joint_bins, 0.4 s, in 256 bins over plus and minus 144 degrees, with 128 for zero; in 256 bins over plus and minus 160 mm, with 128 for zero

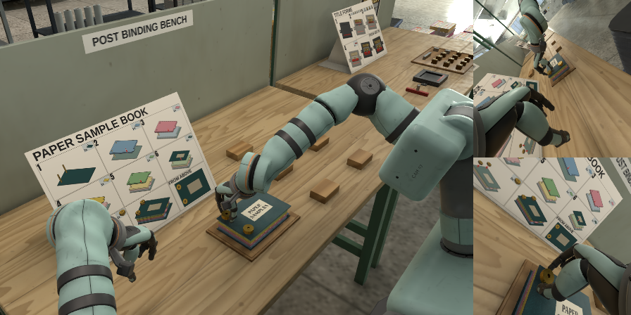R joints 137 32 -111 93 105 -79 129, 594 16 63, 0 0 -100, 97 -25 0, 18, tips 13 18 104, 13 60 106, 6 37 54. L joints 78 81 -38 91 147 -96 -16, 564 285 129, 0 0 -100, -26 97 -1, 29, tips 12 -11 105, 13 -67 105, 5 -37 62. Torso joints 106. Base. Camera 98 558 711, 54 -63 -55, -75 -66 1

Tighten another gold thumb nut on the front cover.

118 140 138 132 120 150 75 62 128 128 128 128 128 128 127 128 132 128 128 128 128 128 128 128 91 128 128 128 128 128 128 128 128 128 126 128 128 128
